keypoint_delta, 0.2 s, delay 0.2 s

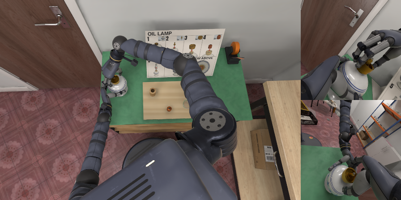R -192 879 385, 0 100 1, -66 1 -75, 64, tips 14 7 124, 24 86 125, 6 87 125, -10 40 66, -21 39 60. L -199 945 382, 62 26 74, 76 0 -64, 96, tips 16 17 119, 22 -106 124, 4 -107 124, -12 -106 122, -28 -104 103. Base. Camera 1753, 0 96 29, 100 0 0

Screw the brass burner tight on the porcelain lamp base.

R498499501442500523560499473t500500500i500499500m500501500r500499500l500500500 L500501501497500502504499497t498495502i499510503m500503501r500500500l500499499 B500500500
